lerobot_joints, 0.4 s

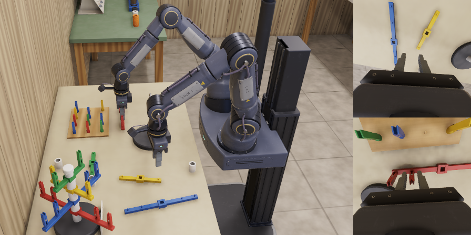R joints -15 49 -12 90 -16 44 18, 524 -142 42, 2 0 -100, 1 -100 0, 29. L joints -12 16 -23 111 -17 52 9, 398 293 151, 0 0 -100, 16 -99 0, 34. Torso joints 505. Base. Camera 480 1306 1071, -12 -80 -59, -99 12 3
{"right_j1.pos": -15.4, "right_j2.pos": 49.4, "right_j3.pos": -11.8, "right_j4.pos": 89.6, "right_j5.pos": -16.0, "right_j6.pos": 44.2, "right_j7.pos": 18.2, "right_grip.pos": 26, "left_j1.pos": -12.1, "left_j2.pos": 15.8, "left_j3.pos": -23.1, "left_j4.pos": 111.2, "left_j5.pos": -17.4, "left_j6.pos": 51.7, "left_j7.pos": 9.5, "left_grip.pos": 31, "t1.pos": 504.6, "forward.pos": 0.0, "left.pos": 0.0, "turn_left.pos": 0.0}

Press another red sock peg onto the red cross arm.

{"right_j1.pos": -16.7, "right_j2.pos": 45.6, "right_j3.pos": -11.6, "right_j4.pos": 89.1, "right_j5.pos": -15.6, "right_j6.pos": 48.7, "right_j7.pos": 18.0, "right_grip.pos": 30, "left_j1.pos": -12.1, "left_j2.pos": 15.7, "left_j3.pos": -23.1, "left_j4.pos": 111.3, "left_j5.pos": -17.4, "left_j6.pos": 51.6, "left_j7.pos": 9.5, "left_grip.pos": 31, "t1.pos": 504.8, "forward.pos": 0.0, "left.pos": 0.0, "turn_left.pos": 0.0}
